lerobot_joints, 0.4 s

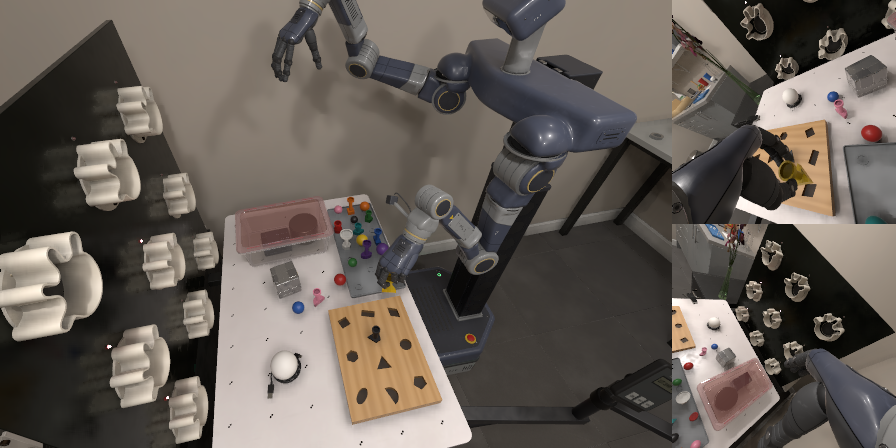R joints 23 110 -35 56 72 -109 3, 552 -151 571, 0 0 -100, 85 52 0, 96, tips 15 -12 123, 21 106 124, 4 106 125, -13 107 122, -28 104 102. L joints 8 10 -5 129 -17 -106 21, 398 268 170, -1 -1 -100, -84 -54 1, 22, tips 15 -28 124, 24 -64 126, 7 -65 125, -10 -42 56, -22 -41 51. Torso joints 617. Base. Camera 605 750 881, -10 -70 -70, -99 17 -3
{"right_j1.pos": 23.0, "right_j2.pos": 110.4, "right_j3.pos": -34.7, "right_j4.pos": 55.9, "right_j5.pos": 72.4, "right_j6.pos": -109.4, "right_j7.pos": 2.5, "right_grip.pos": 100, "right_thumb_x.pos": 15.0, "right_thumb_y.pos": -12.0, "right_thumb_z.pos": 123.1, "right_index_x.pos": 21.1, "right_index_y.pos": 105.7, "right_index_z.pos": 124.2, "right_middle_x.pos": 4.0, "right_middle_y.pos": 106.2, "right_middle_z.pos": 125.3, "right_ring_x.pos": -12.5, "right_ring_y.pos": 106.7, "right_ring_z.pos": 121.6, "right_little_x.pos": -28.1, "right_little_y.pos": 104.4, "right_little_z.pos": 102.2, "left_j1.pos": 8.1, "left_j2.pos": 10.2, "left_j3.pos": -5.4, "left_j4.pos": 129.2, "left_j5.pos": -17.0, "left_j6.pos": -106.3, "left_j7.pos": 20.8, "left_grip.pos": 23, "left_thumb_x.pos": 15.1, "left_thumb_y.pos": -27.7, "left_thumb_z.pos": 123.9, "left_index_x.pos": 24.3, "left_index_y.pos": -64.4, "left_index_z.pos": 125.6, "left_middle_x.pos": 6.7, "left_middle_y.pos": -65.3, "left_middle_z.pos": 125.0, "left_ring_x.pos": -9.6, "left_ring_y.pos": -41.8, "left_ring_z.pos": 56.3, "left_little_x.pos": -21.6, "left_little_y.pos": -41.0, "left_little_z.pos": 51.5, "t1.pos": 616.5, "forward.pos": 0.0, "left.pos": 0.0, "turn_left.pos": 0.0}

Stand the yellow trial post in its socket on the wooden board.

{"right_j1.pos": 23.0, "right_j2.pos": 110.4, "right_j3.pos": -34.7, "right_j4.pos": 55.9, "right_j5.pos": 72.5, "right_j6.pos": -109.5, "right_j7.pos": 2.5, "right_grip.pos": 100, "right_thumb_x.pos": 14.9, "right_thumb_y.pos": -11.9, "right_thumb_z.pos": 123.1, "right_index_x.pos": 21.1, "right_index_y.pos": 105.6, "right_index_z.pos": 124.3, "right_middle_x.pos": 3.9, "right_middle_y.pos": 106.2, "right_middle_z.pos": 125.3, "right_ring_x.pos": -12.6, "right_ring_y.pos": 106.7, "right_ring_z.pos": 121.6, "right_little_x.pos": -28.2, "right_little_y.pos": 104.3, "right_little_z.pos": 102.2, "left_j1.pos": 17.5, "left_j2.pos": 16.4, "left_j3.pos": 2.5, "left_j4.pos": 118.4, "left_j5.pos": -12.6, "left_j6.pos": -99.3, "left_j7.pos": 13.5, "left_grip.pos": 8, "left_thumb_x.pos": 16.0, "left_thumb_y.pos": -35.1, "left_thumb_z.pos": 122.1, "left_index_x.pos": 23.6, "left_index_y.pos": -59.8, "left_index_z.pos": 124.5, "left_middle_x.pos": 6.6, "left_middle_y.pos": -61.8, "left_middle_z.pos": 123.9, "left_ring_x.pos": -10.6, "left_ring_y.pos": -42.7, "left_ring_z.pos": 55.5, "left_little_x.pos": -21.5, "left_little_y.pos": -41.9, "left_little_z.pos": 50.6, "t1.pos": 616.5, "forward.pos": 0.1, "left.pos": 0.0, "turn_left.pos": 0.0}
